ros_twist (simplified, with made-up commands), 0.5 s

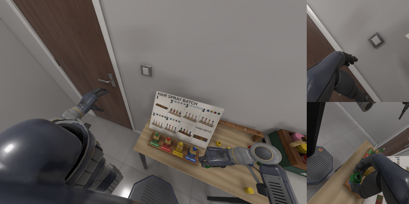R 311 -177 145, 0 0 -100, -22 98 0, 23, tips 16 29 124, 24 66 125, 6 67 125, -10 43 56, -22 41 51. L 365 451 293, 71 1 -71, -71 -1 -71, 96, tips 15 12 123, 21 -106 124, 4 -106 125, -13 -107 122, -28 -104 102. Base. Camera 104 30 731, 62 26 -74, 39 -92 0

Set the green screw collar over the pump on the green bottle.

right_twist: {linear: {x: 0.037, y: 0.229, z: 0.009}, angular: {x: 0.00, y: 0.00, z: 0.64}}
right_gripper: {position: 0.008}
right_thumb: {thumb_x: 0.000, thumb_y: 0.000, thumb_z: 0.000}
right_index: {index_x: 0.000, index_y: 0.000, index_z: 0.000}
right_middle: {middle_x: 0.000, middle_y: 0.000, middle_z: 0.000}
right_ring: {ring_x: 0.000, ring_y: 0.000, ring_z: 0.000}
right_little: {little_x: 0.000, little_y: 0.000, little_z: 0.000}
left_twist: {linear: {x: 0.000, y: 0.001, z: 0.000}, angular: {x: 0.00, y: 0.00, z: 0.00}}
left_gripper: {position: 0.096}
left_thumb: {thumb_x: 0.000, thumb_y: 0.000, thumb_z: 0.000}
left_index: {index_x: 0.000, index_y: 0.000, index_z: 0.000}
left_middle: {middle_x: 0.000, middle_y: 0.000, middle_z: 0.000}
left_ring: {ring_x: 0.000, ring_y: 0.000, ring_z: 0.000}
left_little: {little_x: 0.000, little_y: 0.000, little_z: 0.000}
cmd_vel: {linear: {x: 0.000, y: 0.000}, angular: {z: 0.000}}
